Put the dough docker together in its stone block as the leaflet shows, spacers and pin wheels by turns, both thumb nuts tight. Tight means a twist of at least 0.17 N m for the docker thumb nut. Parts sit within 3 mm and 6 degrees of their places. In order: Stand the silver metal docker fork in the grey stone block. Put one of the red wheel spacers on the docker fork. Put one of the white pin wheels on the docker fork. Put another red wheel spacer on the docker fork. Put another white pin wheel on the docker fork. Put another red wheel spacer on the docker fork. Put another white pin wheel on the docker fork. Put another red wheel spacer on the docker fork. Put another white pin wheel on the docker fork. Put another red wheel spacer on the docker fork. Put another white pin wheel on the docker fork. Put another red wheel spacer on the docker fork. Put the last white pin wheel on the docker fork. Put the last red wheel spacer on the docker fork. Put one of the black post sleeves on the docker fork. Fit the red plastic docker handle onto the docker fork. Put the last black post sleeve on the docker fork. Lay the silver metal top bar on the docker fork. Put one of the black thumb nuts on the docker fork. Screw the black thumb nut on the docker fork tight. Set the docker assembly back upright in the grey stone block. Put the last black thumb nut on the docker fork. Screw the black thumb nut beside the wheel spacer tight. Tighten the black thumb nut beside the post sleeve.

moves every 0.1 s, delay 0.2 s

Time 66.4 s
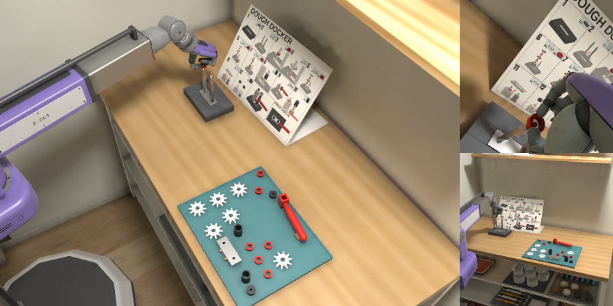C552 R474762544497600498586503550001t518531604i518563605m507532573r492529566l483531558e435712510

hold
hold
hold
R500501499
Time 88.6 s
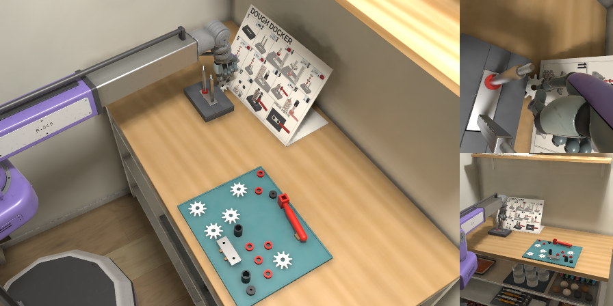C552 R492779541519589458500543590000t532578594i529610615m505528574r492526570l482528564e467721521

hold
R499502499
R499506500
R499509501
R499508501
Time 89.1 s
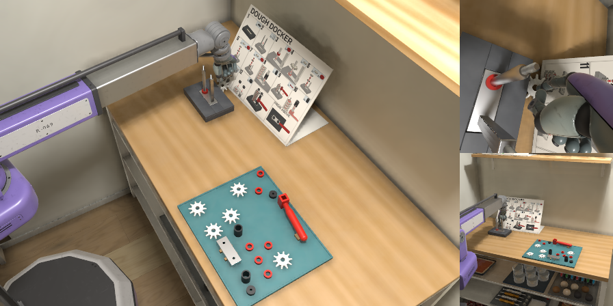C552 R492780541519589458500543590000t532578594i529610615m505528574r492526570l482528564e466722521

R500506500
R501504500
R501504501
R501504501
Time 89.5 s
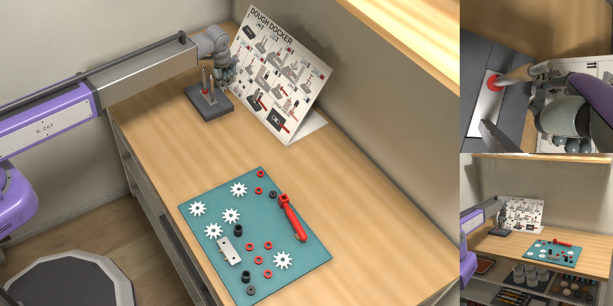C552 R492784542519589458500543590000t532578594i529610615m505528574r492526570l482528564e466725521

R501504501
R501503500
hold
R500500499
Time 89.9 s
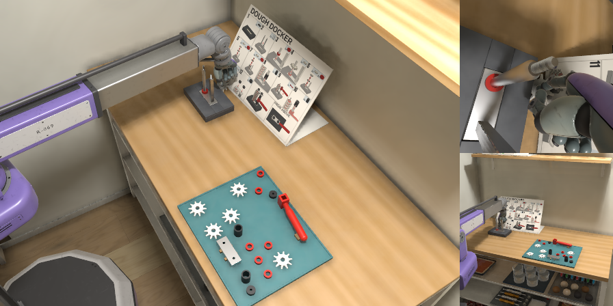C552 R492786542519589458500543590000t532578594i529610615m505528574r492526570l482528564e467727522

hold
hold
R502500495i500499501
R504500491
R506500489
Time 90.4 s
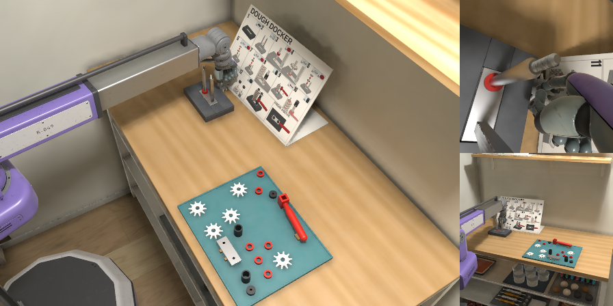C552 R492787542519589458500542591000t532578594i529610615m505528574r492526570l482528564e467728522

R506501488
R506501487i501500500
R506500487
R506500488i500498501
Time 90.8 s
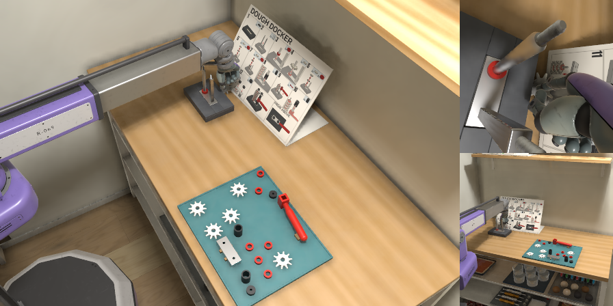C552 R495787539519589459500542591000t532578594i529611615m505528574r492526570l482528564e469728519

R506500488
R506500487
R507499487i499498500
R506499488i499498500
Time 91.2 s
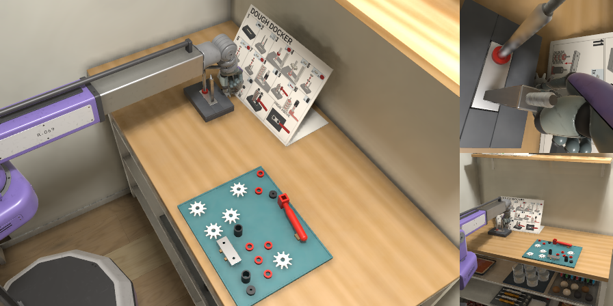C552 R498787534519589459500542591000t532578594i529611616m505528574r492526570l482528564e471728515

R506499489i499500500
R506499489
R507499488i500499501
R507500488i500498501
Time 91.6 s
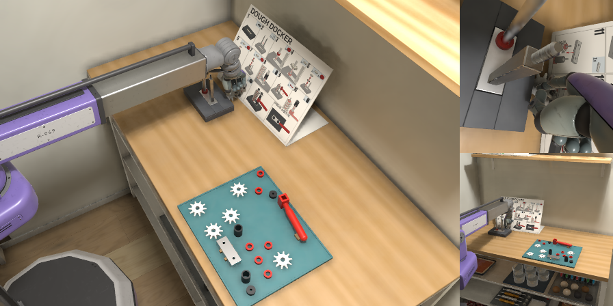C552 R500787530519589459499542591000t532578594i529612615m505528574r492526570l482528564e474728511

R506500489
R505499489
R506499488i500499500
R506500488
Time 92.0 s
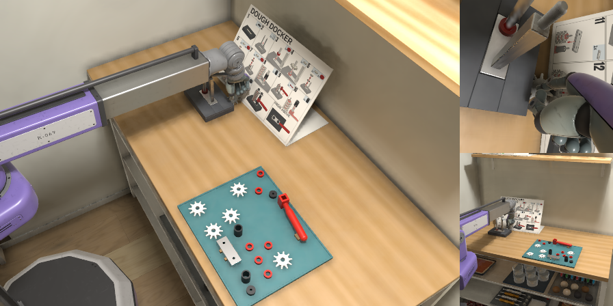C552 R503788526519589459499542591000t532578594i529611616m505528574r492526570l482528564e476729507

R505500489
R503500493
hold
hold
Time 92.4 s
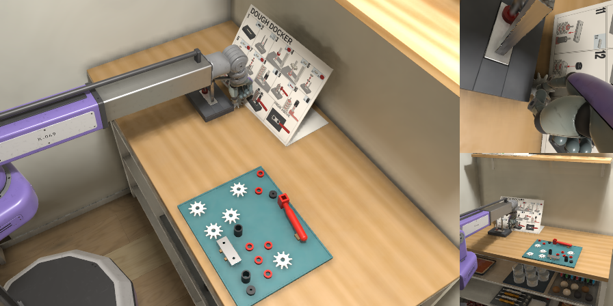C552 R506788522519589459500542591000t532578594i529611615m505528574r492526570l482528564e478729504

R502499495i500498501
R504499491
R505499488
R505500488
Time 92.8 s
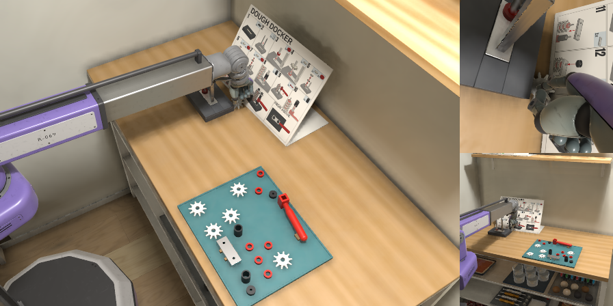C552 R506788521519589459500542591000t532578594i529611615m505528574r492526570l482528564e479729503

R505500488
R505499488
R505499488
R505499489
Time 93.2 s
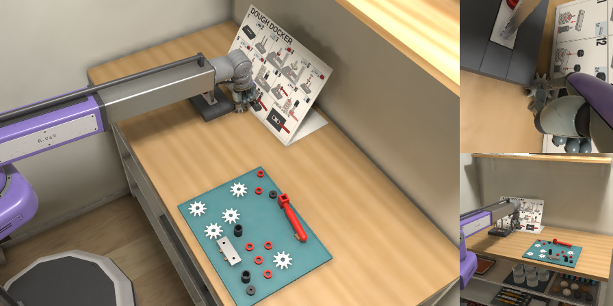C552 R509788516519589459500542591000t532578594i529611615m505528574r492526570l482528564e481729499

R505499489i500501500
R505499489
R504500489
R503500490
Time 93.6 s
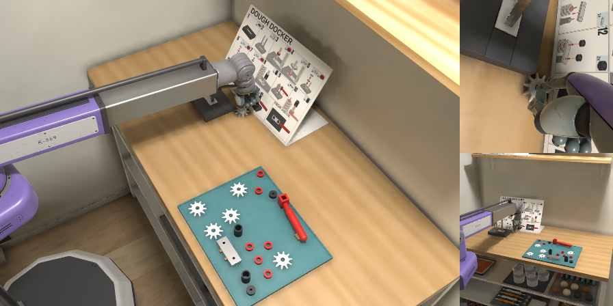C552 R511788512519589458500542591000t532578594i529610616m505528574r492526570l482528564e483729496

R501499489
R500499488
R499499487
R499499487
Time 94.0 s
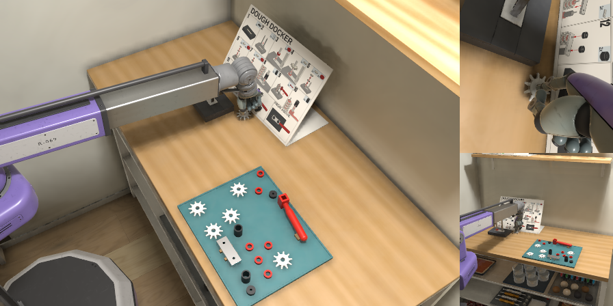C552 R512788508519589458500542591000t532578594i529611616m505528574r492526570l482528564e484729492

R498499488
R497499488
R496499488
R496499488
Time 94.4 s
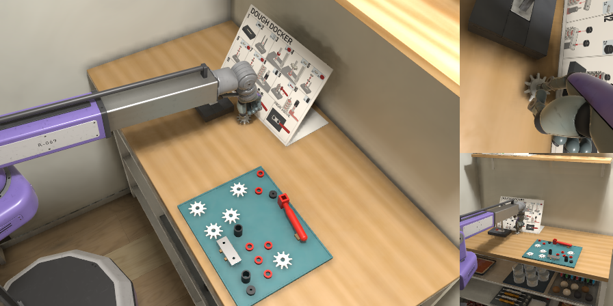C552 R512788503519589458500542591000t532578594i529611616m505528574r492526570l482528564e484729488

R496499488
R496499488
R496499488
R497499489
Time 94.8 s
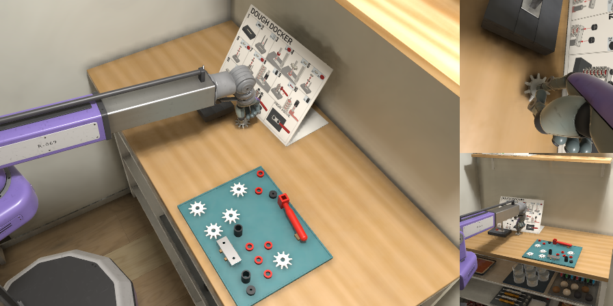C552 R511789498519589458500542591000t532578594i529611616m505528574r492526570l482528564e482729483

R498499493
hold
hold
hold
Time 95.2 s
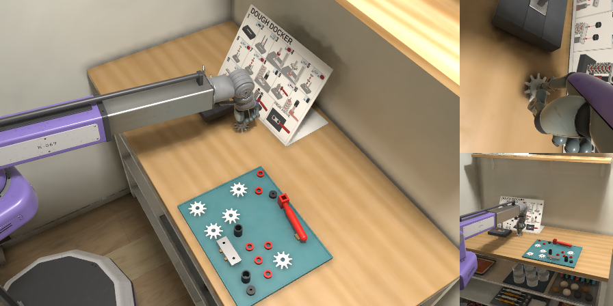C552 R510789495519589458500542591000t532578594i529611616m505528574r492526570l482528564e481729480

hold
R500495499
R500490499
R499488499
R499489499501501500500
R499491501502504500500
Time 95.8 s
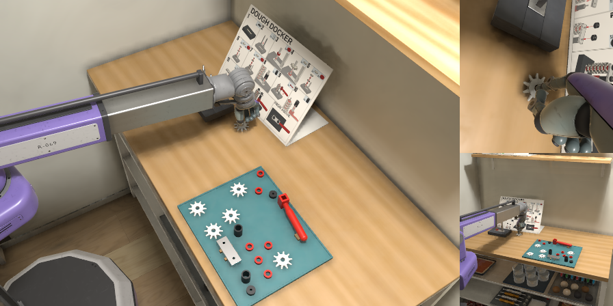C552 R510787495519589458500543591000t532578594i529611616m505528574r492526570l482528564e481728480

R499492502503507499500
R499494504505511499500
R498495505507514499500
R499495506508516499500
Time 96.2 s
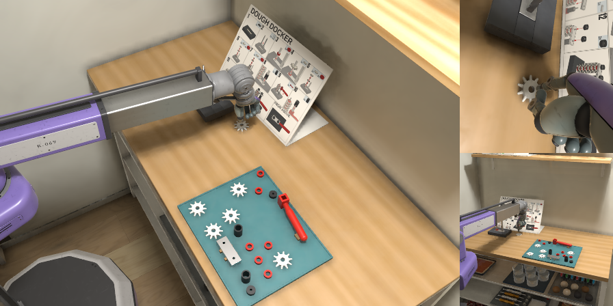C552 R510784495517590460504540591000t532578594i529611616m505528574r492526570l482528564e481725479

R499495506508517499500
R499496506508516499500
R498496506508516499500
R498496505507516499500
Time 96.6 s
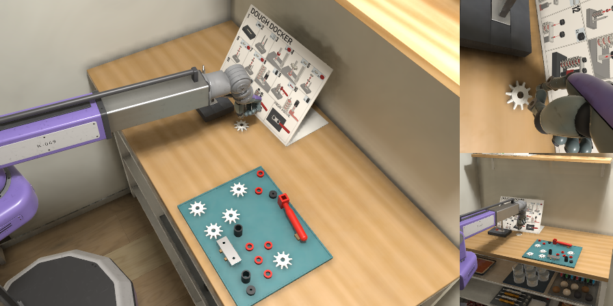C552 R509782498510593466525531592000t532578594i529611616m505528574r492526570l482528564e478724478

R498496505507516499500
R498496506508516498500
R498496506508517498500
R498496506508517499500
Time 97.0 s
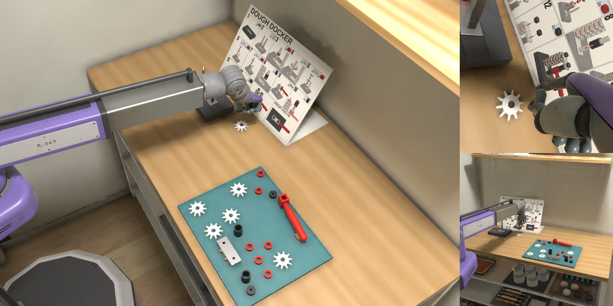C552 R509781501504596474545522587000t532578594i529611616m505528574r492526570l482528564e475725477

R498496506508516499500
R497495506507516499500
R497495506507516499500
R498496505508516498500
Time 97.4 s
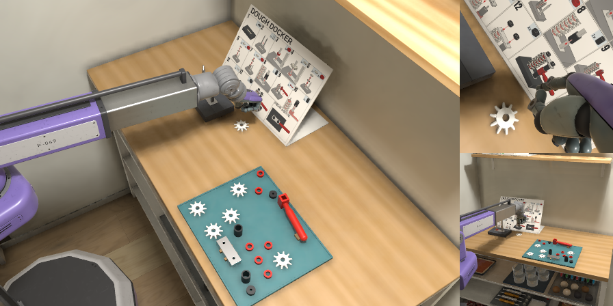C552 R508780504501599484565512575000t532578594i529611616m505528574r492526570l482528564e470725477

R498496505508516498500
R497497505506514499500
R498498505505511500500
R499498503503506500500
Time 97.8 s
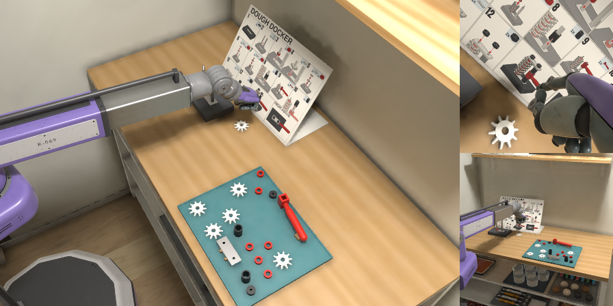C552 R507778507500600495581503559000t532578594i529611616m505528574r492526570l482528564e465726478

hold
R499499499
R499499499500500499500
hold
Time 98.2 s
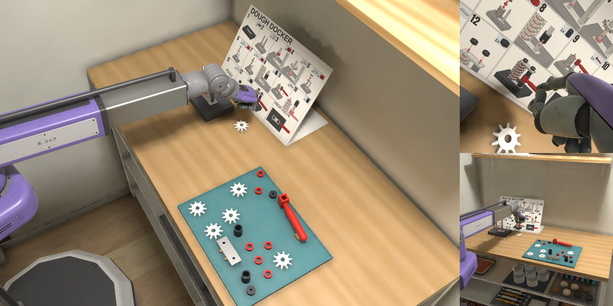C552 R507778509499600500586501551000t532578594i529611616m505528574r492526570l482528564e463726480

hold
Rt500498503i499499500
Rt499483516i496498501m500501502r500500499
Rt493454528i492496502m501503506r500501501l500501501
Rt488432526i491495502m501506510r500502504l501501502
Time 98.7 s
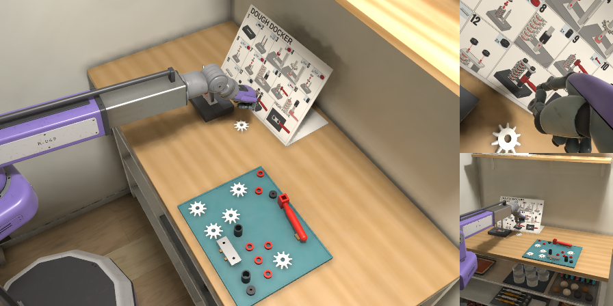C552 R507778509500600500586500551000t532578594i529610616m505528574r492526570l482528564e462726480

Rt488438514i493495502r499504507l500503505
Rt489460503i494497501m500504506l501502504
Rt493474497m500503504
Ri498499500r500501501l501501502
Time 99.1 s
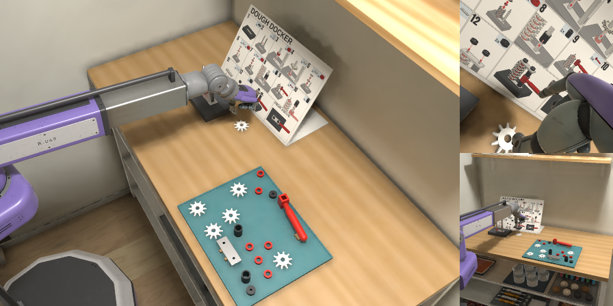C552 R507778509500600500586500551038t522516625i519605618m506534583r492528574l482530566e462726480

Rt498491498r500501501
R499501499500499500500t499500499i500497501l500502502
R499503498500498500500t500506500i500494502
R499505498500496500500t500509500i500491503l500501501
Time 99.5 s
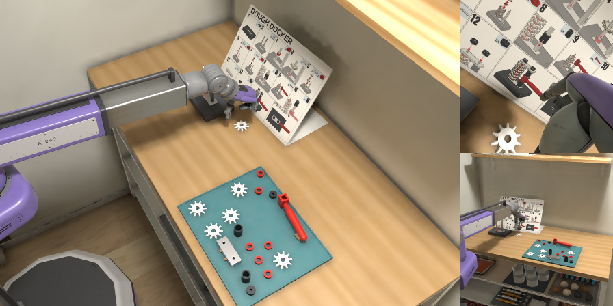C552 R507778509500600500586500551064t515491622i516603619m506536587r491531578l482531569e462726480

R499505498500496500500t500511500i500492502
R499505498500496500500t500509497i500492500
R499505498500496500500t500511490i500491493
R499505498500495500500t500510487i500490488
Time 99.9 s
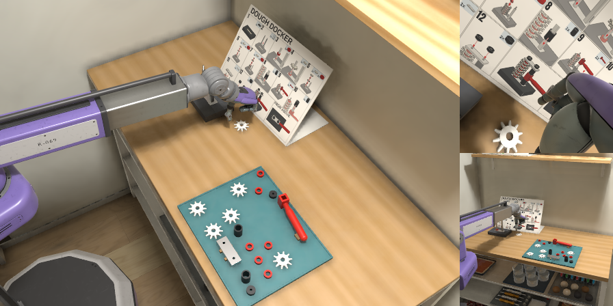C552 R507780508500600499584500554051t515500622i516595621m506537587r491531579l482532570e463728479

R499505499501495500500t500508488i500490485
R499506499501495500500t500505493i500496493
R499506499500496500500t500501499i500498498
R499506498500496500500t500505499i500497500m500499498r500500498l501500499
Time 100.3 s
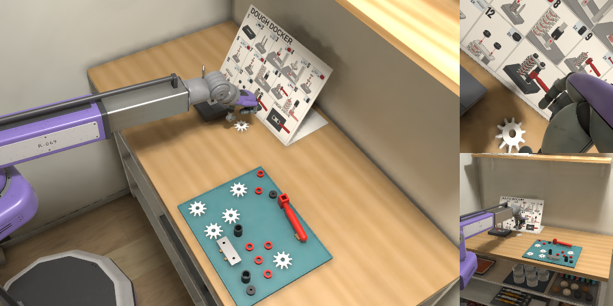C552 R507782508500600500580500560031t516513610i516582610m506537587r491531579l482532570e464730477

R499506498500496500500t500502499i500499498m500499500r500500499l501500501
R499506497500496500500t500501499i500500501l501500500
R499507498t500504499i500497499m500499497r500499496l501499498
R499507499t501500500i500500499m500501500r500500499l500500501
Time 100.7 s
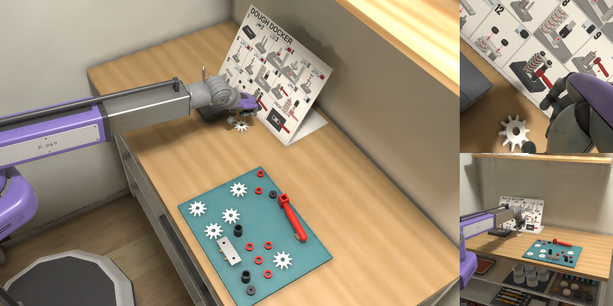C552 R506785508500600500576500564025t516517607i516579607m506536586r491531578l482532570e465732476

R499508499t501503499i501497498m500500499r500500499l501500500
R499508499t500498500i500501498m500501502r500500501l500501502
R500508499r500500501
R500507500
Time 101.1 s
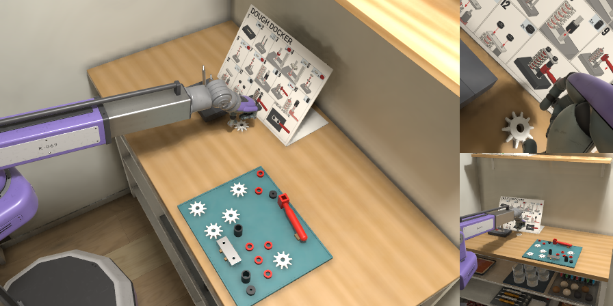C552 R506789507500600499575500566023t516519607i516578606m506536585r491531577l482532569e465735475

R500507500
R499507500
R499507499
R499505499
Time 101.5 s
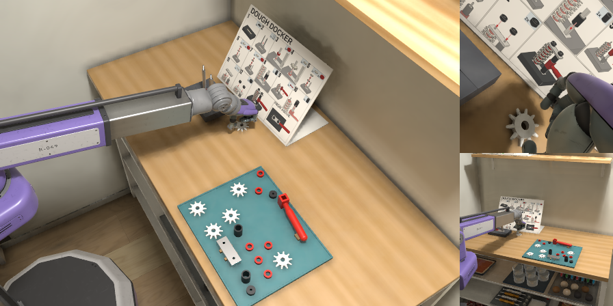C552 R506792507500600500575500566025t516517607i516578605m506536586r491531578l482532570e465738475

hold
hold
hold
R500501502
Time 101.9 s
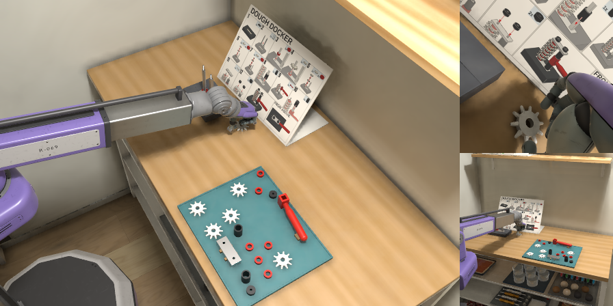C552 R506795507500600500575500566025t516517607i516578605m506536586r491531578l482532570e465740475

R500504503
R500505503
R499505501
R499506500
R499506499
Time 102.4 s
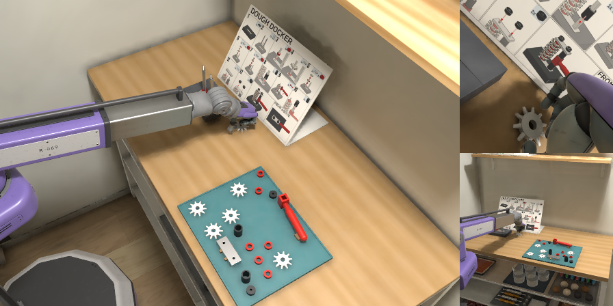C552 R506796509500600499575500566025t516517607i516578605m506536586r491531578l482532570e466742476

R500506499
R500505499
R500503499
hold
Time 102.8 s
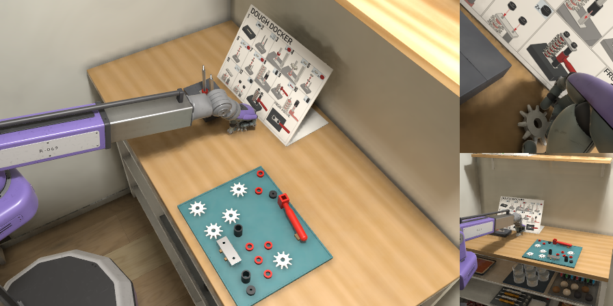C552 R506799509500600500575500566025t516517607i516578605m506536586r491531578l482532570e466744476

R500503499
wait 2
Rt500503499i500497500
Rt501504498i501495500
Rt501504498
Rt501504498i501495500
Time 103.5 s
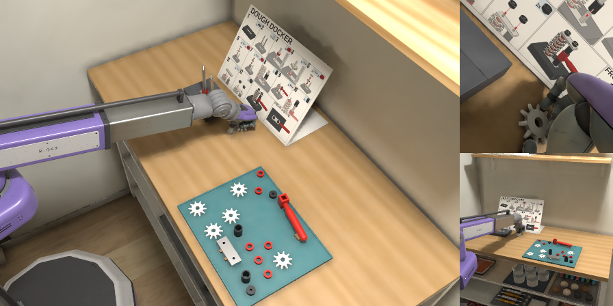C552 R506799509500600499575501566024t516518606i516578605m506536586r491531578l482532570e466744477

Rt500505499
Rt500505500
Ri500496501
hold
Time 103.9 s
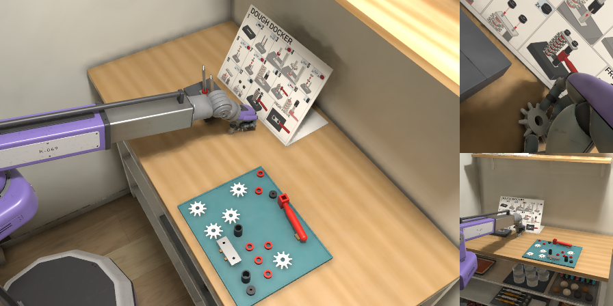C552 R507799509500600500575500566018t517523604i517575605m506536586r491531578l482532570e466745476

Ri500495500
hold
hold
hold
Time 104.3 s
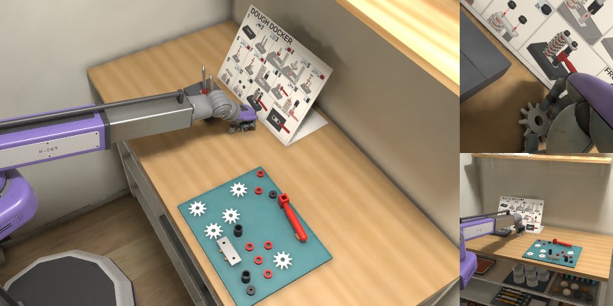C552 R507799509501600500575499566016t517524605i517575606m506536586r491531578l482532570e466745476

Rt500501499i500498500r500500499
Ri500497499m500499497r500499496l501499498
Rm500498496l501499496
Rm500498496r500499496
Rm500498496r500499496l501500497
